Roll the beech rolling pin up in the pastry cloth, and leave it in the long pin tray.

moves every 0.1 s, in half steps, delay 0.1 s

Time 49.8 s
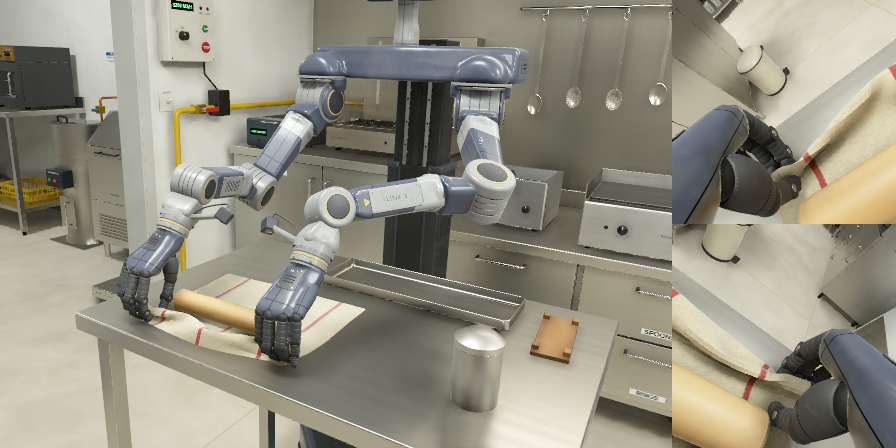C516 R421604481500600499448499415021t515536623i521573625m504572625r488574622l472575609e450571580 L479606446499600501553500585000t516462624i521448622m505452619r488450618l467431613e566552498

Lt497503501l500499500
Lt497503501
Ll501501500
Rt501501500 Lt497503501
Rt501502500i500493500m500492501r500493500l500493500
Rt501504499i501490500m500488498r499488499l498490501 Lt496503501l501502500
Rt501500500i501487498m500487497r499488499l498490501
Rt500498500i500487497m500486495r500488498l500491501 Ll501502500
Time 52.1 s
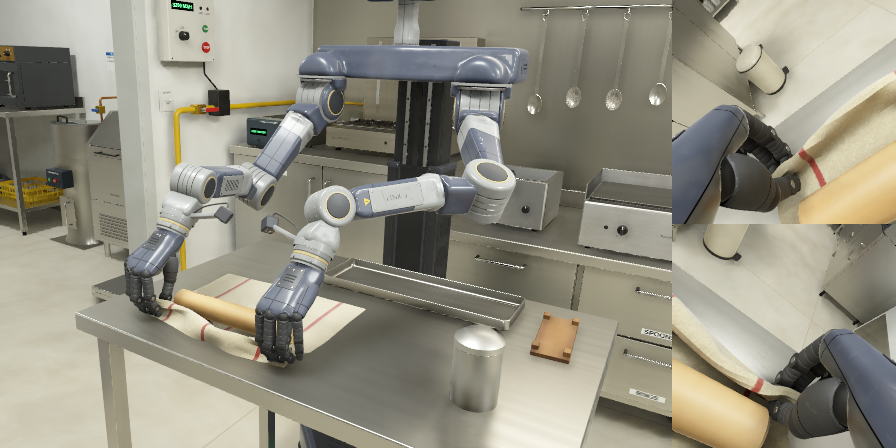C516 R421604482501600500448501415000t515539624i521554625m504553625r488552622l472551610e450571579 L480606446499600501553499585001t515461625i521442625m504447625r488448621l471450610e566552498

Rt500506500m500495500 Lm500505500r500504500
Rt501507498i499498500m500498499r500501500l500502500 Lt500492497i500502499m500501499r500499500l500497500
Rt502518493i499492498m500495498r500501500 Lt501481493i500508498m500503498
Rt503528487i499486495m501492496l500501500 Lt502471487i500513495m501505496r500498500
Rt503531485i499486494m501491495 Lt502472486i500512495m501507496
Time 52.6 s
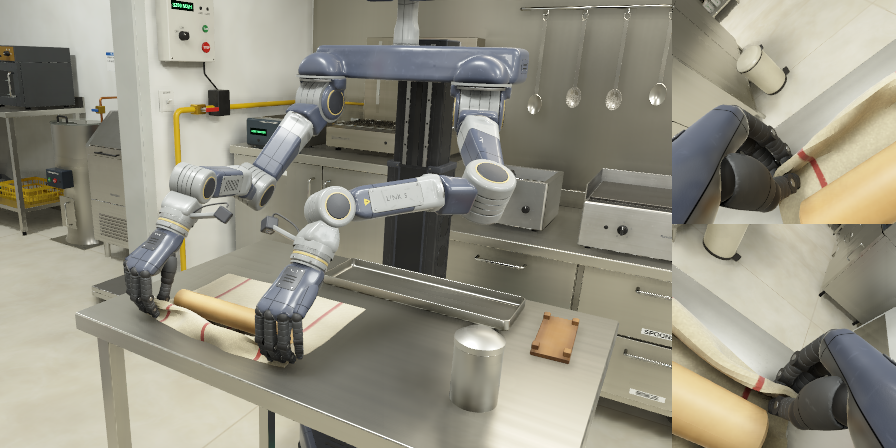C516 R421604482501600500448501415000t515541625i521556625m504551626r488548622l473550609e450571579 L480606446500600501553500585000t516458624i521443624m504450625r488451622l472449609e567552498

Lt502473487
R502506504500500500500
R500498504498500501500 L503494501498500501500
R500488504497500503500m501491496 L503484503494500502500
R502480504495500504500 L504478505495500504500e513492495
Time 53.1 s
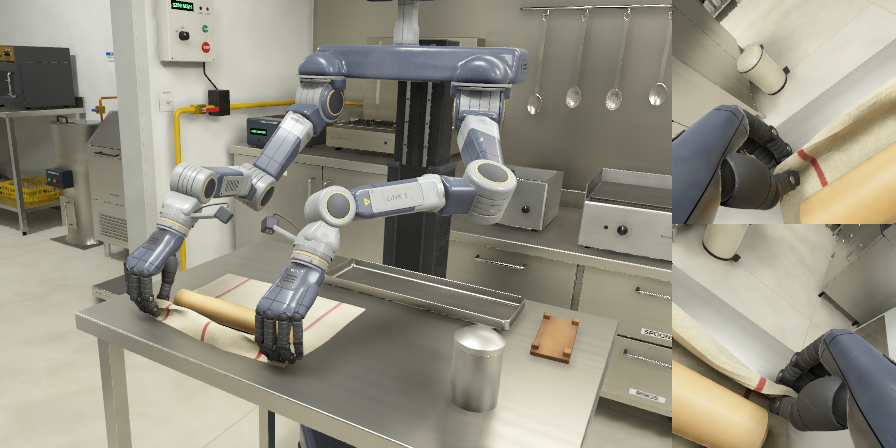C516 R421604482501600500448500415000t515542625i520555625m504551625r488548622l473550609e450571580 L480606446500600500553500585000t517457624i522443624m505450625r488450622l472448609e567552498

R502476506493500503500 L506476504495500504500
R502476506493500503500 L506476504493500505500
R500478504495500504500 L504480505494500502500
L502488504496500502500
R501496502
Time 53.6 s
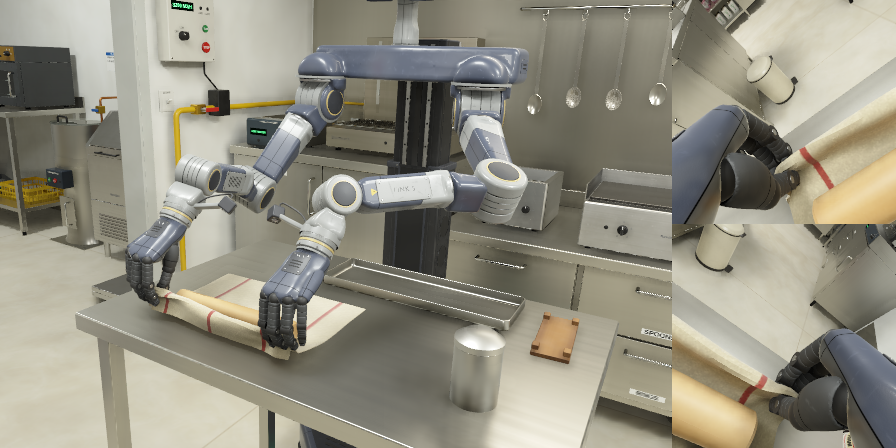C516 R421598482497600494448494415000t515542625i520555625m503551626r488548622l473550609e450573582 L481600446496600495553506585000t517457624i522443624m505450625r488450622l472448609e571551497

hold
hold
R501498502
hold
hold
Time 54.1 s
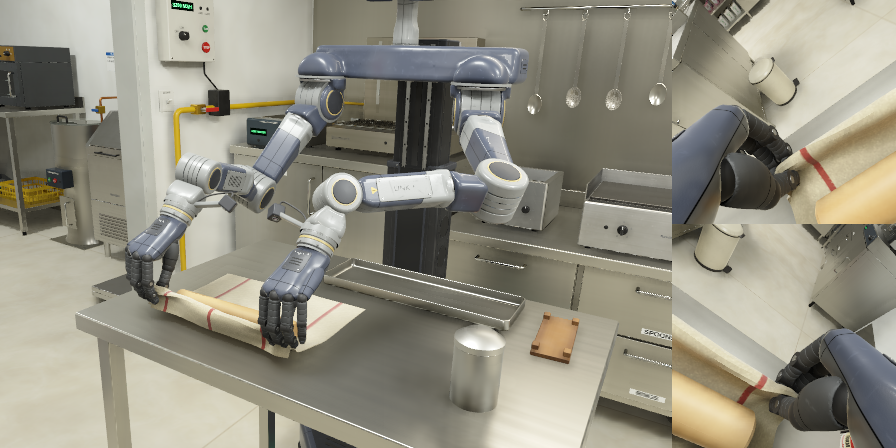C516 R421598482497600494448493415000t515542625i520555625m503551626r488548622l473550609e450573582 L481600446496600494552507585000t517457624i522443624m505450625r488450622l472448609e572551497

hold
hold
hold
hold
hold
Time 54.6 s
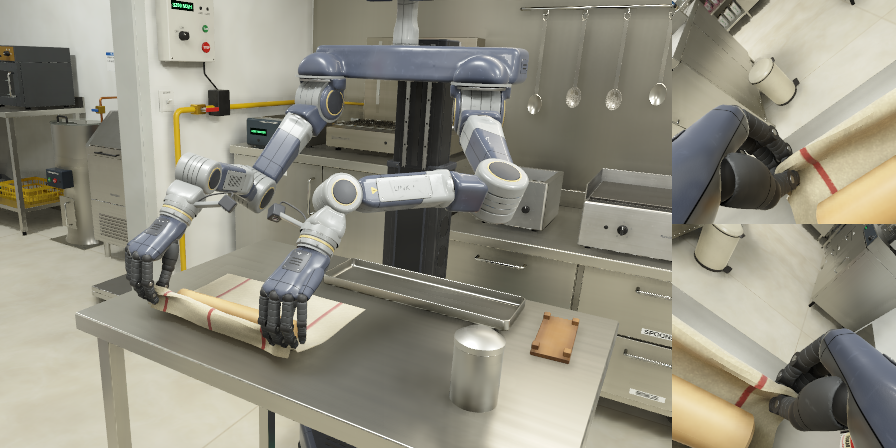C516 R421598482497600494448493415000t515542625i520555625m503551626r488548622l473550609e450573582 L481600446496600494552507585000t517457624i522443624m505450625r488450622l472448609e572551497

R502494506496500502500 L502494506
R505488507 L503488507497500503500
R506486508496500502500 L506486508495500504500
R507486512496500502500 L507486512496500502500
R508488514496500502500 L511484515496500502500
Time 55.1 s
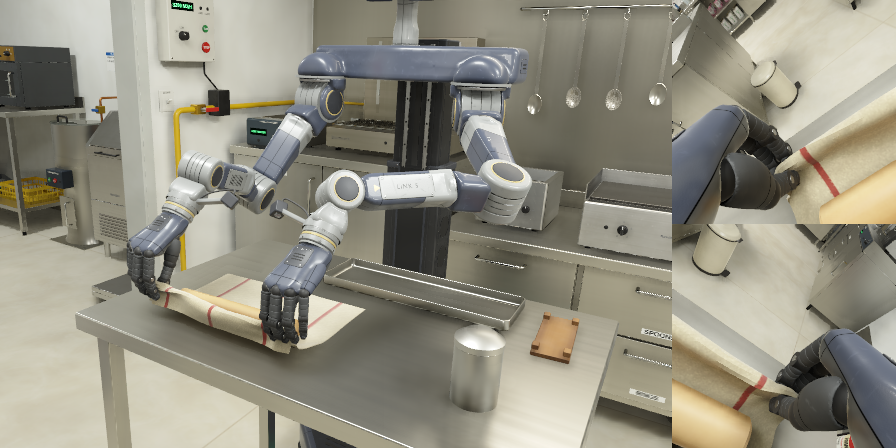C516 R422596483496600492448491415000t515542625i520556625m503551626r488548622l473550609e450574583 L481598447494600492552510585000t517457624i522443624m505450625r488450622l472448609e574551497

R508486514495500504500 L512484519496500502500
R510488518 L513488521496500502500
R513488521496500502500 L514490522497500503500
R513490521496500502500 L514492522497500503500
R513492521496500502500 L514494522496500502500e519504503
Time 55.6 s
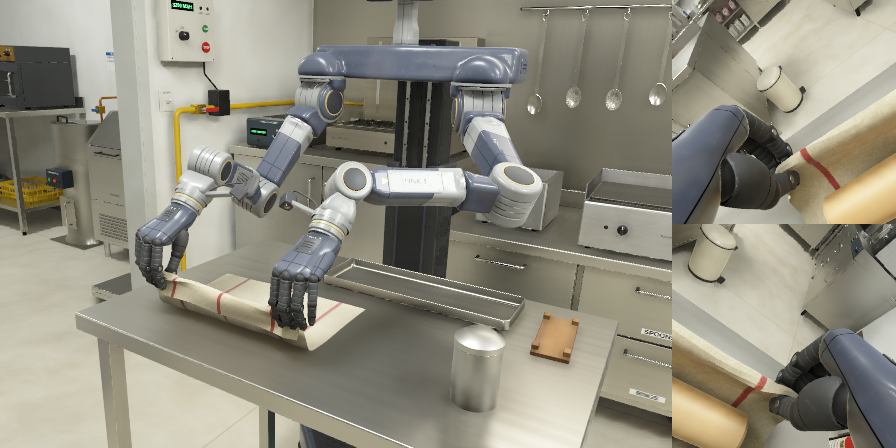C516 R424593487493599488448486416000t515542625i520556625m503551626r488548622l473550609e452578587 L484595452492599489552514584000t517457624i522443624m505450625r488450622l472448609e579553498

R514494522497500503500 L513496525496500502500e518502501
R514496522497500503500 L515496526496500502500
R514498522496500502500 L515498526496500502500
R514498522496500502500 L515498526496500502500
R514500522496500502500 L513500527497500503500
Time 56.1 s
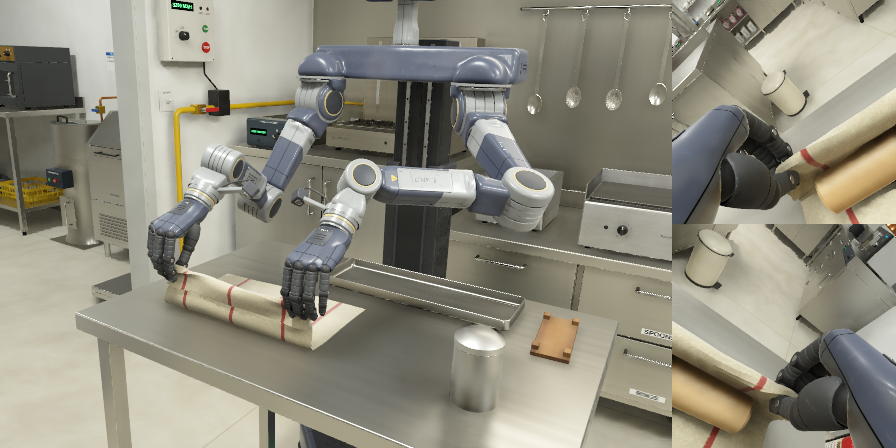C516 R427592493491598485448482416000t515542625i520556625m503551626r488548622l473550609e454582593 L488594458490598485552518584000t517456624i522443624m505450625r488450622l472448609e584555499

R511500521496500502500 L514498524497500503500
R510500520497500503500 L513500521496500502500
R512502519497500503500 L512502519496500502500
R510504518494500502500 L512502519496500502500
R507502517 L512502519494500502500e514506507
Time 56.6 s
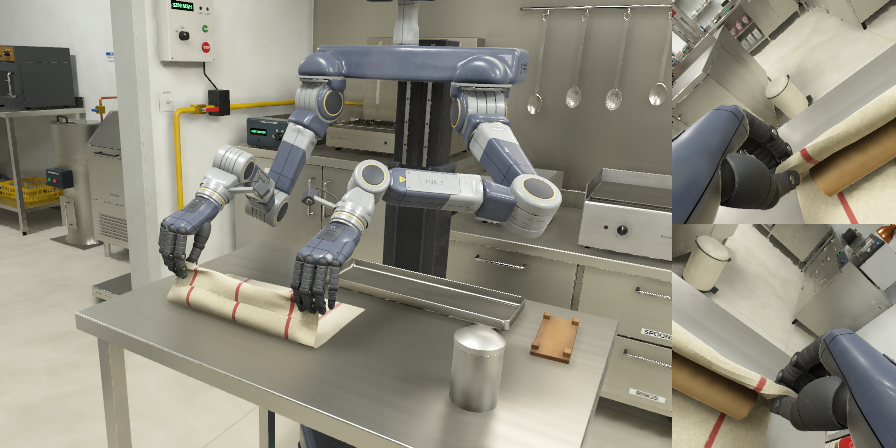C516 R431592498489598481449478417000t515542625i520556625m503551626r488548622l473550609e458587598 L491594464488598482551522583000t517456624i522443624m505450625r488450622l472448609e589559502

R509500516496500502500 L510502518
R507500512497500503500 L507502512497500503500
R505500507 L503500507
R502500504
L501498502
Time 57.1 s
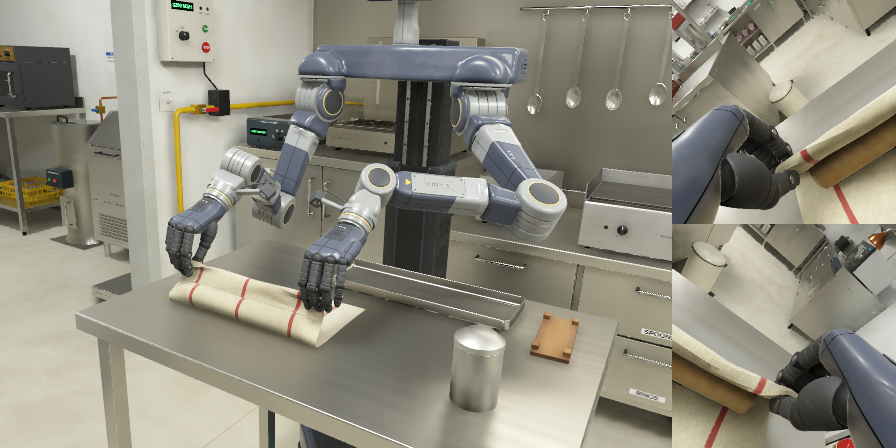C516 R432592501487597478449474418000t515542625i520556625m503551626r488548622l473550609e461589602 L493594467485597479551526582000t517456624i522443624m505449625r488450622l472448609e592561504

hold
hold
R501498502498500501500
hold
hold
hold
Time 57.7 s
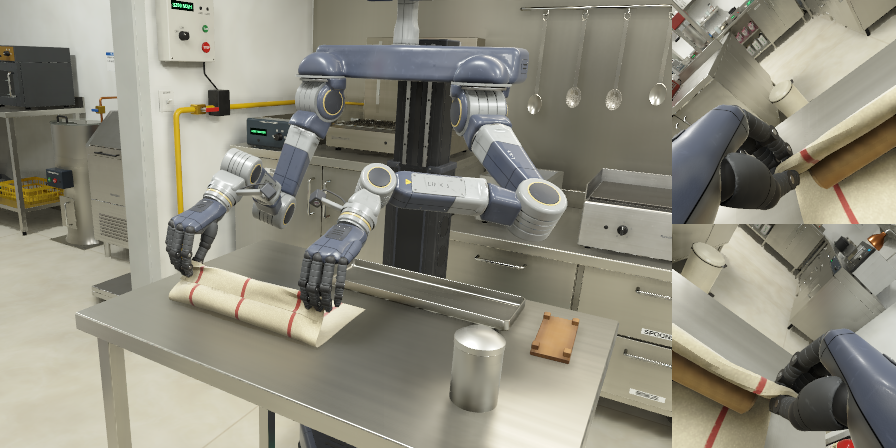C516 R432593501487597478449474418000t515542625i520556625m503551626r488548622l473550609e461589602 L493594467486597479551526582000t517456624i522443624m505449625r488450622l472448609e592561504

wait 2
R509500511503500497500 L506498510503500497500
R515500520508500494500t503522489i500491496m501496497r499504501l498504501 L513498521507500495500t501481491i499508497m500502498r499496501l499496501
R514498522510500494500t501499498i501506500m500511500r499516502l497514502 L516498522508500494500t499503498i499494500m499488500r499485501l498486502
R514494522510500494500t500477500i501519501m500524500r499526501l499526501 L516498522510500494500t498524501i499482501m499475501r500475501l499477501
R513494521508500494500t500471500i500522500m500521500r500527500 L515496520510500494500t498530501i499479501m500478501r500475499l501477499
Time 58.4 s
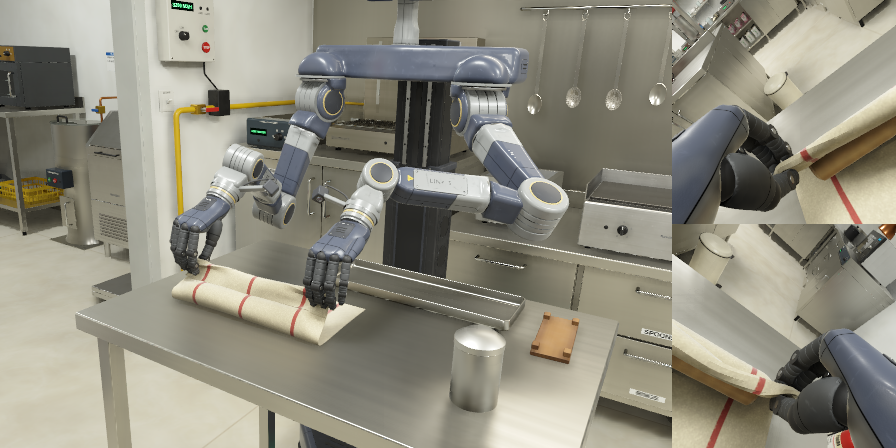C516 R435593505491598483448481416000t516543623i521559625m504557625r487558623l470559610e461589602 L496594471489598484551520584000t517456622i521440624m504443625r487441623l470439611e593561504

R515498520508500494500t499474501i500517500m501516500r501516498l501514499 L513498521510500494500m500484500r501484499
R514498522510500494500t500488500m500508500l502508499e490494498 L514498522510500494500m500492500l502492499e502490495
R512496523510500494500t500497500i500502500m500505500e488494498 L516498522508500494500i500499500m500496500e502490495
R508498514m500502500 L510498513505500496500t500501500
hold
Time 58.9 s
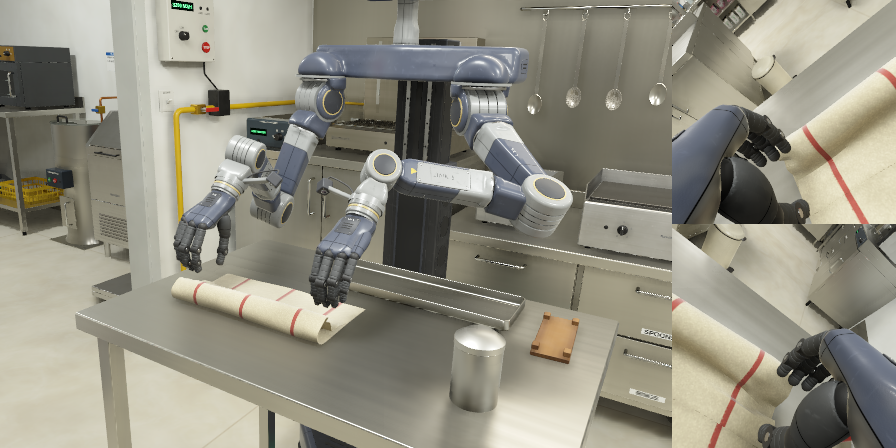C516 R438592511496600492448491415049t515514624i521579625m504579625r488579621l472581610e460588602 L500594476494600493552509585049t515485624i521421625m504421626r488421622l472419609e594559503

R501498502
hold
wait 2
R501494502 L501494502
R501482502e497482499 L501482502e500482500
R501466502e499464498 L501466502e500466500
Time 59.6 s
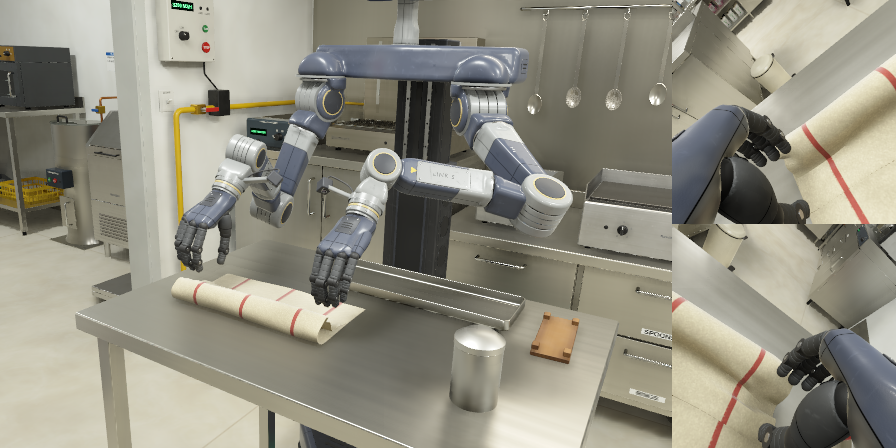C516 R438592511496600492448491415049t515515624i521579625m504579625r488579621l473581610e460588602 L500594476495600493552509585049t515486624i521421625m504421626r488421622l472419609e594558503

R501452502e498456496 L501452502e499456498
R502448504e495454493 L502446504e497456497
R501454502e496456495 L501454502e497458499
R501460502e499458498 L501460502e500460500
R501466502e502460499 L501464502e500462500
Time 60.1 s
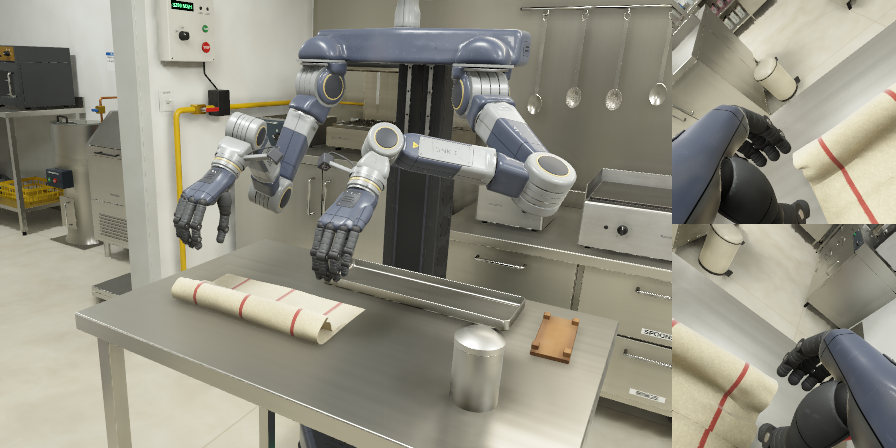C516 R438580511496600492448491415049t515515624i521579625m504579625r488579621l473581610e459577601 L500582477495600493552509585049t515486624i521421625m504421626r488420622l472419609e594547502

R501476502e504466505 L501474502e501468502
hold
hold
hold
hold
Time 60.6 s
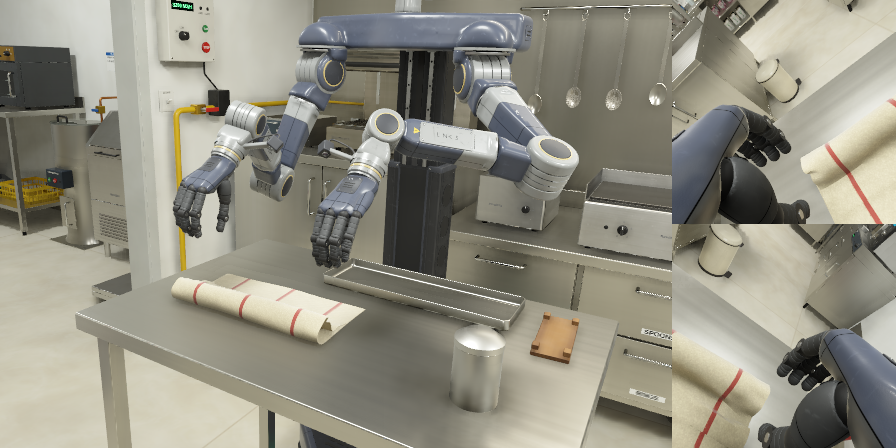C516 R439575511496600492448491415049t515515624i521579625m504579625r488579621l473581609e460571602 L500577477495600493552509585049t515486624i521421625m504421626r488420622l472419609e594541503

hold
R511498500497498503500 L519490499496500502500
R524502494492498506500 L536484494495500504500
R533504491490498506500 L549480488493500505500
R535506490490498506500 L557476487493500505500
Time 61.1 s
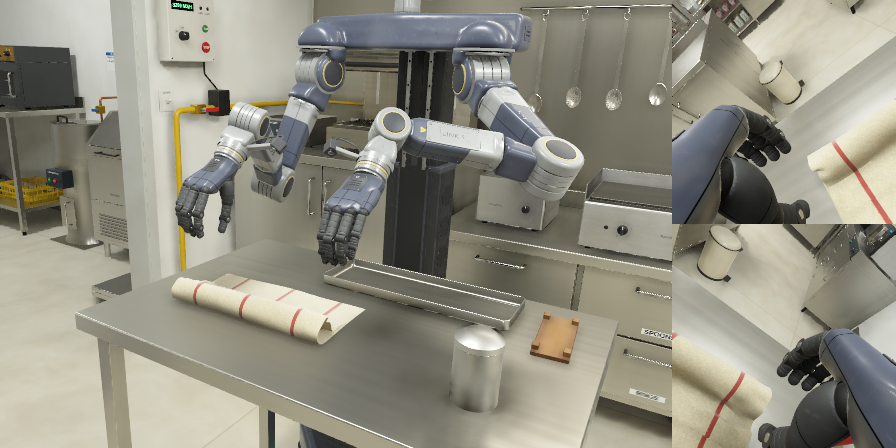C516 R441575510494599489449488415049t515515624i521579625m504579625r488579621l473581609e461572603 L503575475493599491552511585049t515486624i521421625m504421626r488420622l472419609e598541504

R537506489490500506500 L566476486494500502500e564492523
R538508488489500505500 L570476486494502502500e569488530
R538510488489498505500 L574474486493502505500e573490539
R540510488490498506500 L579470487493500505500e573490545
R544512486490498506500 L582468488493500503500e571486551
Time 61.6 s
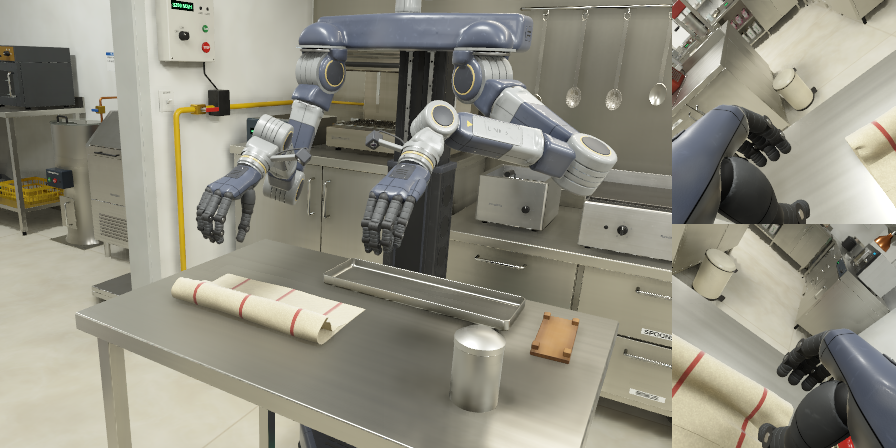C516 R451577506489597479450477416049t515515624i521579625m504579625r488579621l473581609e467575606 L522569471489598485552519583049t515486624i521421625m504421626r488420622l472419609e617540513

R545514483490498506500 L582468488494500502500e569486556
R542514482492498506500 L583472491495500504500e563484563
R541514483492498506500 L581474492493500505500e561482568
R540512486489500505500 L577474498493500505500
R540512488489500505500 L574476502495500504500
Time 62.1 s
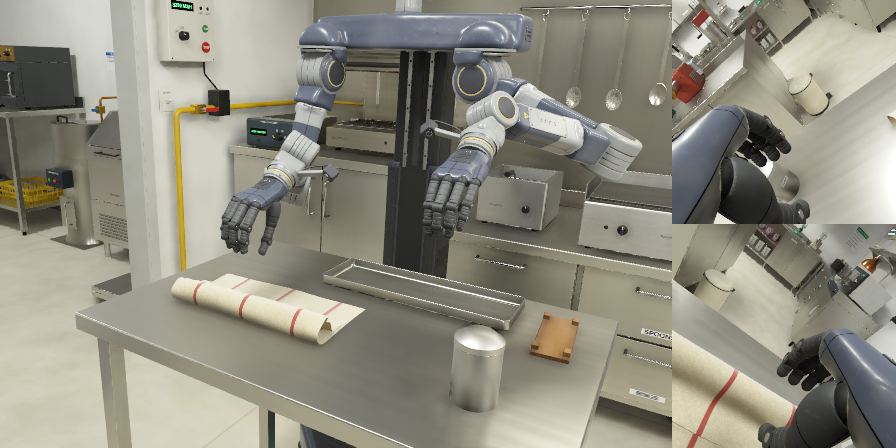C516 R463581501484594471454466418049t515515624i521579625m504579625r488579621l473581609e472576608 L545561467485597479551526582049t515486624i521421625m504421626r488420622l472419609e636536531

R539512490490498506500 L569478504494500502500
R534512493490498506500 L561480507493500503500
R527510493489498505500 L551482507493500505500
R521506493491498504500 L543484504495500504500e487556551
R512504497495500504500 L527490502e467578531
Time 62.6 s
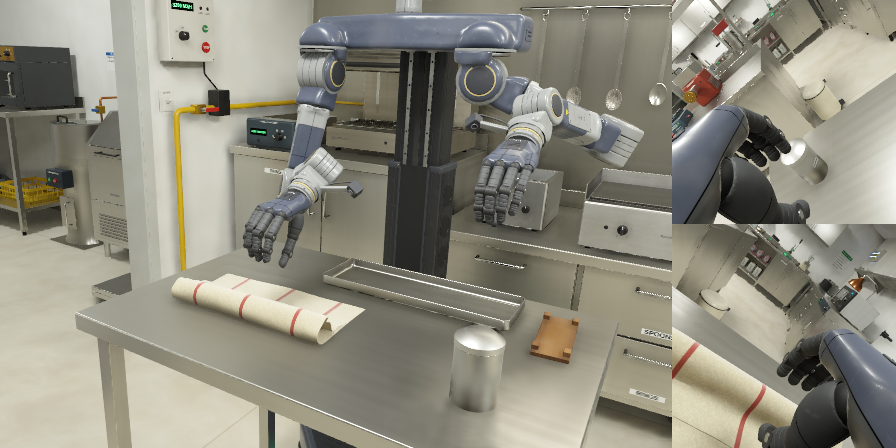C516 R473584497479590461457456422049t515515624i521579625m504579625r488579621l473581609e475578609 L563555468482594473550533580049t515486624i521421625m504421626r488420622l472419609e645533550

R504502500
hold
hold
L500498504
hold
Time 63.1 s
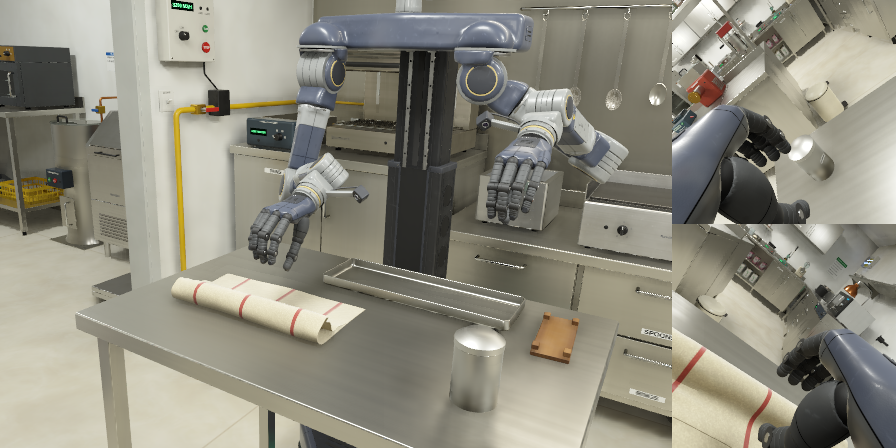C516 R475585496478588459457453422049t515515624i521579625m504579625r488579621l473581609e476577609 L566554468481594472550534580049t515486624i521421625m504421626r488420622l472419609e641543554

L500498504
L498496505
hold
hold
hold
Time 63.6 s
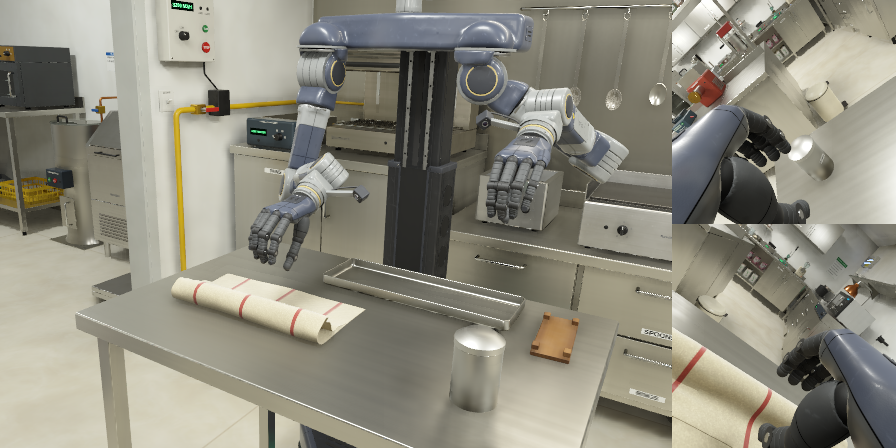C516 R475585496478588459457453422049t515515624i521579625m504579625r488579621l473581609e476577609 L566554468481594472550534580049t515486624i521421625m504421626r488420622l472419609e641543554

Rt502501500i500502500
Rt524513500i501516499m500509502r500503501
Rt547535489i502535493m500526503r499516501l498507498
Rt551556472i504551480m500556490r497541494l493520494
Rt526567457i504545475m500559478r496555480l491528488
Rt494559458i503527481m500543476r496545477l491530481
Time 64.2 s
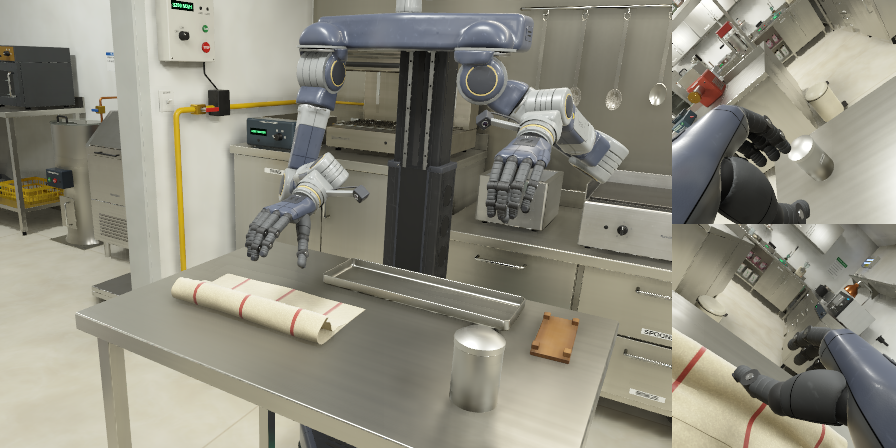C516 R475585496478588459457453422051t570557608i524624613m504622624r486609620l468595606e476577609 L566554468481594472550534580049t515486624i521421625m504421626r488420622l472419609e641543554

Rt488533475i502513489l494521484
Rt486514491m500508493r499509491
Rt492504500l498505494
R500504504t495502500
R500514504i500501499
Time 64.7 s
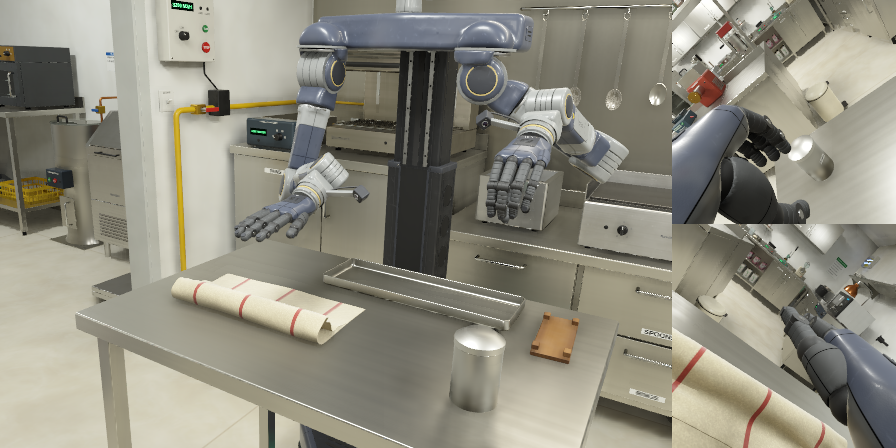C516 R475585496478588459457453422030t557603575i527644597m504654602r482644598l460621587e476577609 L566554468481594472550534580049t515486624i521421625m504421626r488420622l472419609e641543554

R500524504t501500500m501501499l500501499
R500532506t499500500i500501499
R499536509i500501499m500501499
R499540509t499500500m500501499
R499542509t499501500
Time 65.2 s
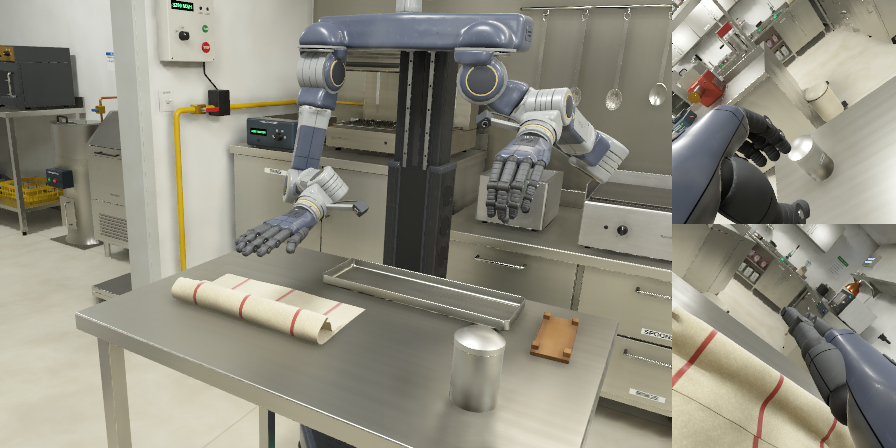C516 R475593497478589459458453422032t557603574i527645595m504655601r482645597l460623585e478578613 L566554468481594472550534580049t515486624i521421625m504421626r488420622l472419609e641543554

R499544507t498501500
R499542507t499501500
R499540507
R498536505
R498530505
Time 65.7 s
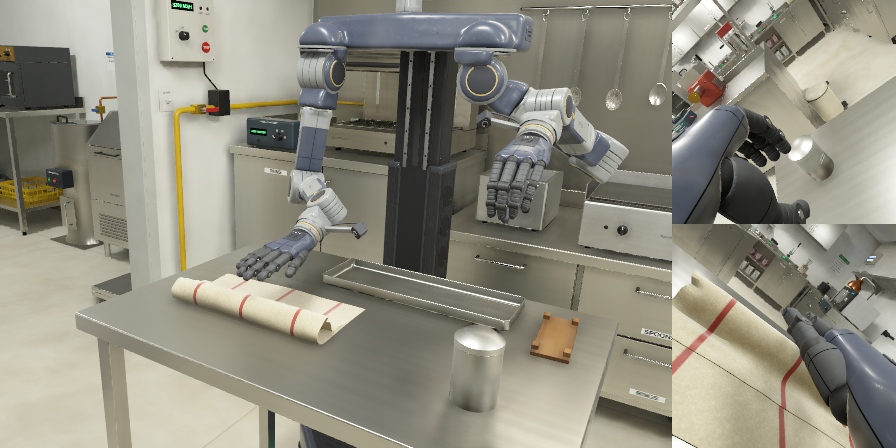C516 R475605499478589459457453422031t555604574i527645595m504655600r482645597l460623585e480579617 L566554468481594472550534580049t515486624i521421625m504421626r488420622l472419609e641543554

R500522504t501500500
hold
hold
R499500503t497501500
Rt496501500
Rt498501500
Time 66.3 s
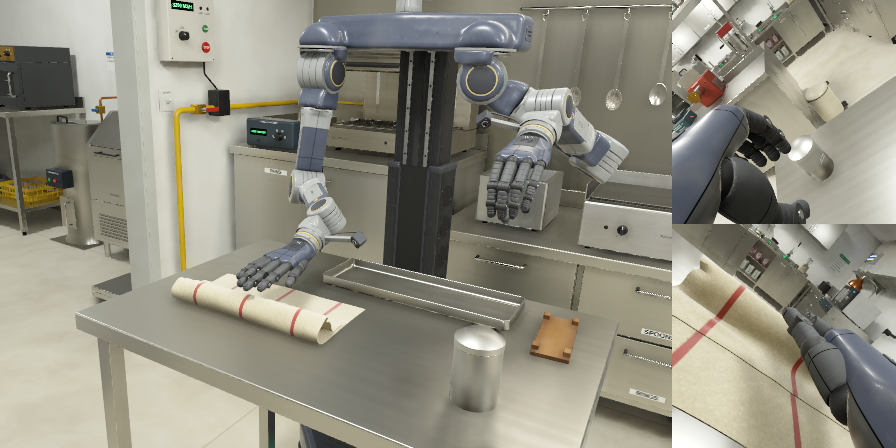C516 R475609499478588459457453422031t555604574i527645595m504655600r482645597l460623585e481579617 L566554468481594472550534580049t515486624i521421625m504421626r488420622l472419609e641543554

R499504503t502499500
R499508503
R498510501
R498508501
hold
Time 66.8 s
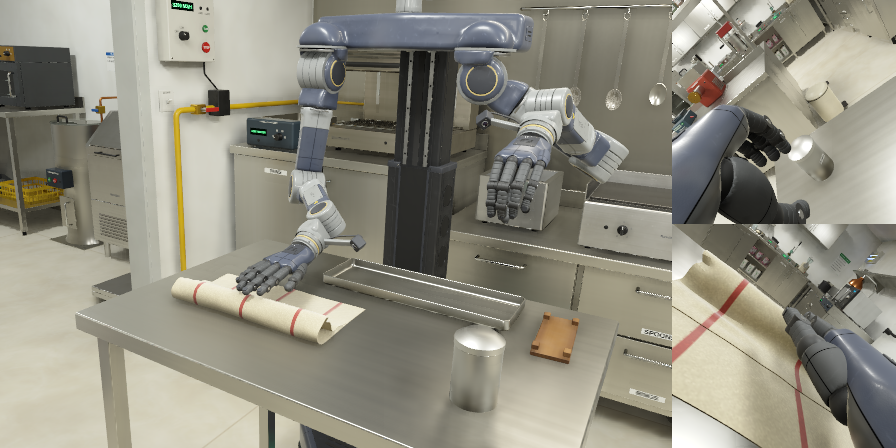C516 R474612499478589459457453422032t556604574i527645595m504655600r482645597l460623585e481579617 L566554468481594472550534580049t515486624i521421625m504421626r488420622l472419609e641543554

hold
R499502503
R499506503
R499506503
hold
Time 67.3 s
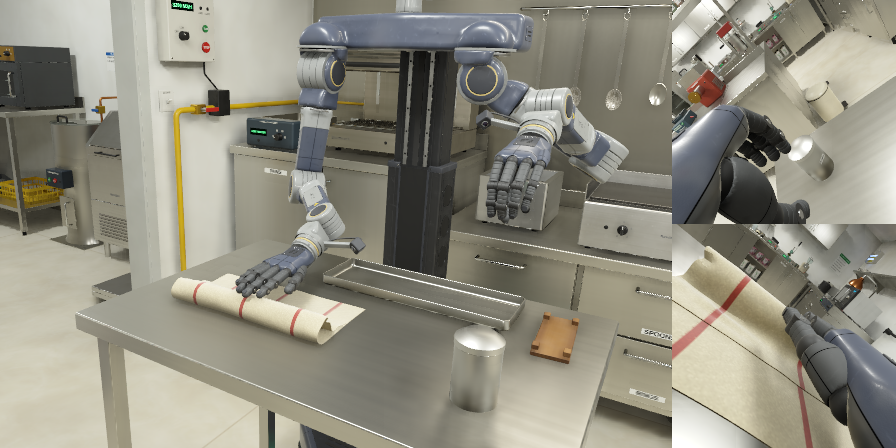C516 R474613499477588459458453422032t556604574i527645595m504655600r482645596l460623585e481579617 L566554468481594472550534580049t515486624i521421625m504421626r488420622l472419609e641543554

Rr500499502
hold
hold
hold
Rr500498503
hold
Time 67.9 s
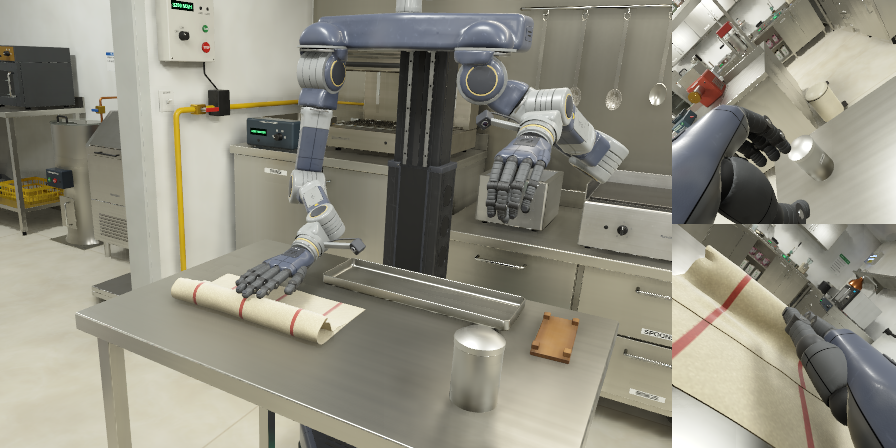C516 R474613499477588459458453422032t556604574i527645595m504655600r482646596l460623585e481579617 L566554468481594472550534580049t515486624i521421625m504421626r488420622l472419609e641543554

R498500501r500497503
hold
R499502503499500498500
hold
R497502499r500497503
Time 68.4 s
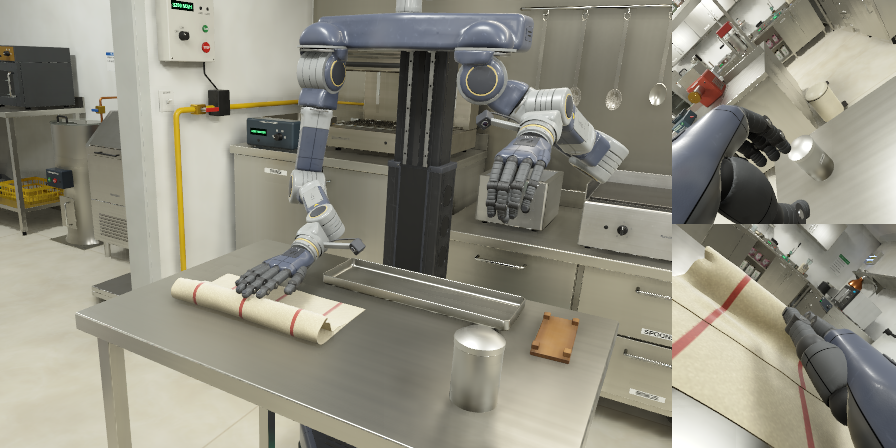C516 R474613499478588458458453423032t556604574i527645595m504655600r483646596l460623585e481579617 L566554468481594472550534580049t515486624i521421625m504421626r488420622l472419609e641543554

R492506490
R488508481r500496504
R486508478
R484506476i500499501r499496505
R483506475i500498502r499495506
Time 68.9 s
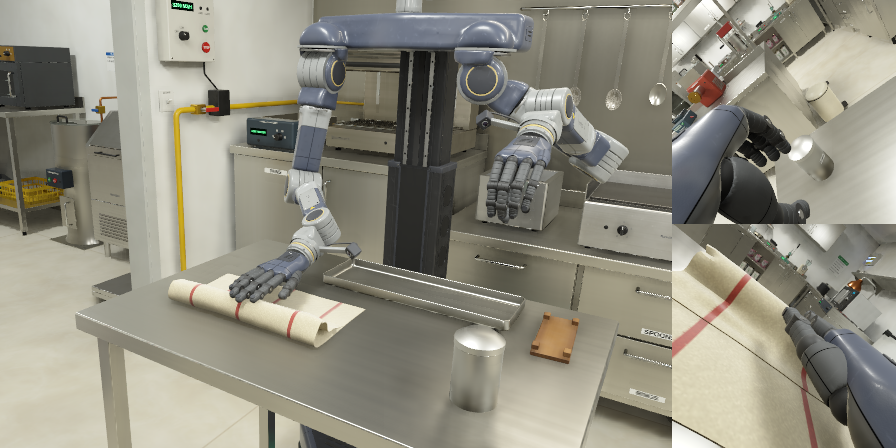C516 R471614494477588458458452423032t556604574i527646594m504656600r483646596l460623585e478578613 L566554468481594472550534580049t515486624i521421625m504421626r488420622l472419609e641543554

R482504473
R479504470i500496503
R479506470i500498502
R479508470i500500501e477486464
R481506469r500498502l500497504
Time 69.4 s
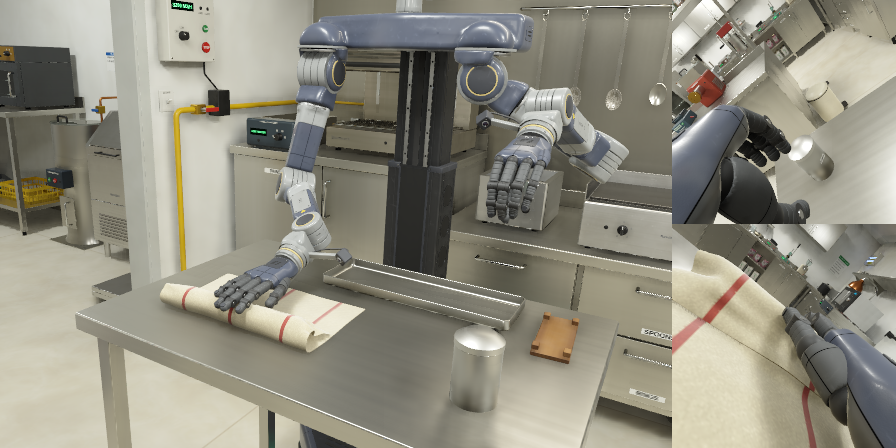C516 R466614485477588458458452423030t556604574i527642597m504655600r482643599l460625583e474576604 L566554468481594472550534580049t515486624i521421625m504421626r488420622l472419609e641543554

R481502471t499500501r500499501
R482502473i500499500r501502498l500497503
R483504475t499499503r501503497
R484504478r500503497
R488504481t500498504i500499500l500501499
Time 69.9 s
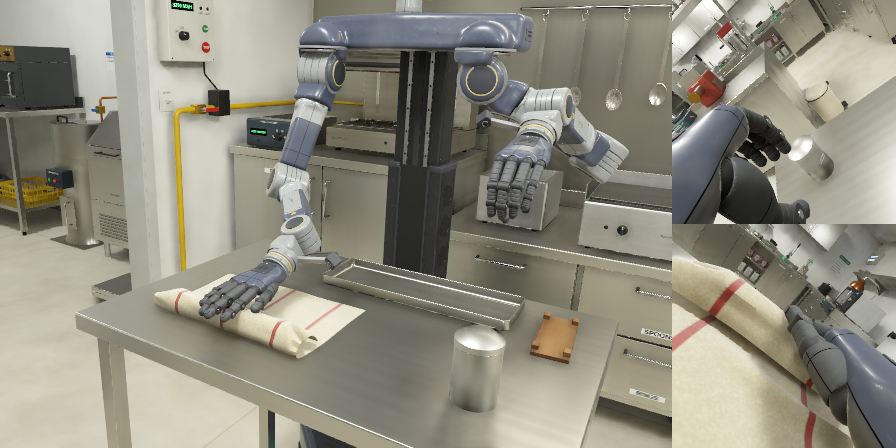C516 R462613477478588458457452423028t555605572i527641600m504655600r483644599l460621587e470572596 L566554468481594472550534580049t515486624i521421625m504421626r488420622l472419609e641543554

R493506488l500502498
Rt501497504i500503496
R499506503i500505493
Rt501497504i501505492
Ri501503495
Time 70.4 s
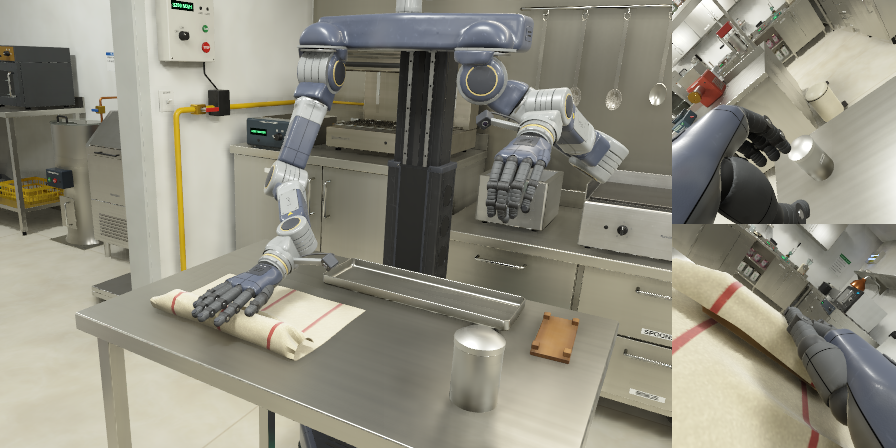C516 R461613474478588458457452423029t555605573i526641600m504655600r482645597l460623585e469571592 L566554468481594472550534580049t515486624i521421625m504421626r488420622l472419609e641543554

Rt501497504i500499500
hold
Ri500499500
Rt500498504i501505494
hold
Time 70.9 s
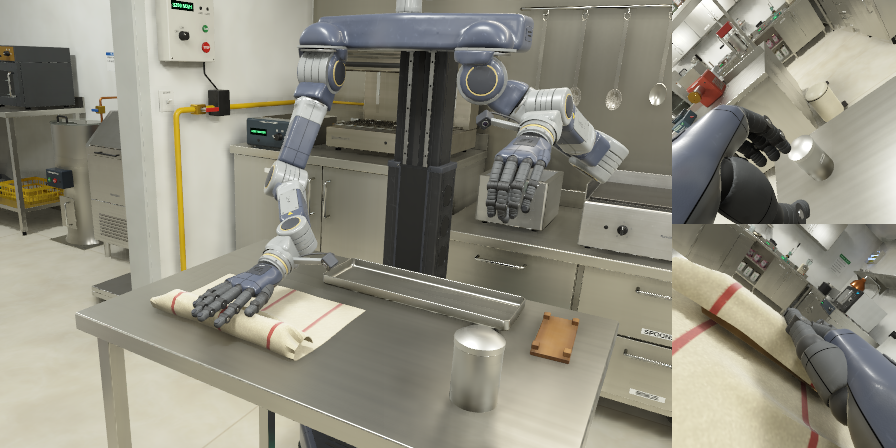C516 R461613474478588457457452423028t554604574i526638604m504655600r482645597l460623585e469571592 L566554468481594472550534580049t515486624i521421625m504421626r488420622l472419609e641543554

Rt501498504
Rt502497503i500503496
Rt502497504i500499500
R499510509t501497504
R504510516t502497504i500503496
